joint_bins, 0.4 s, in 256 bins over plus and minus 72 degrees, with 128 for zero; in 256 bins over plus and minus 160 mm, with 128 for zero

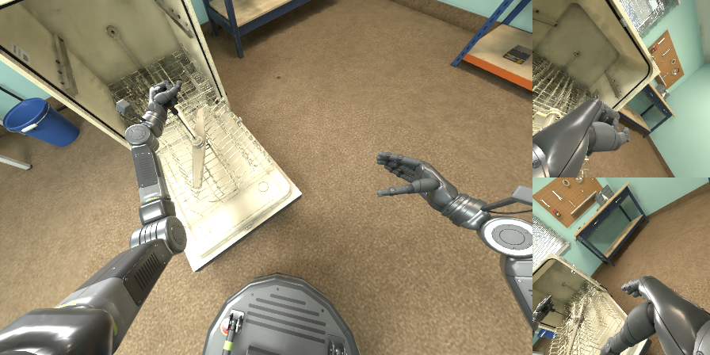R joints 24 44 -4 112 92 -35 37, 560 -192 373, 10 97 -23, 98 -14 -15, 96, tips 15 -12 123, 21 106 124, 4 106 125, -13 107 122, -28 104 102. L joints 58 17 27 69 78 -35 12, 783 439 424, 77 -63 -5, -63 -77 -9, 0, tips 22 -49 121, 19 -40 68, 5 -38 69, -8 -31 66, -17 -29 64. Torso joints 6. Camera 324 15 803, 39 17 -90, 18 -98 -11

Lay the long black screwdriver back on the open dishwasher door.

128 128 128 128 128 128 128 255 128 128 128 128 128 128 128 128 128 128 128 128 128 128 128 132 134 128 117 140 109 119 0 128 128 128 129 128 128 128 128 127 128 128 128 128 128 128 128
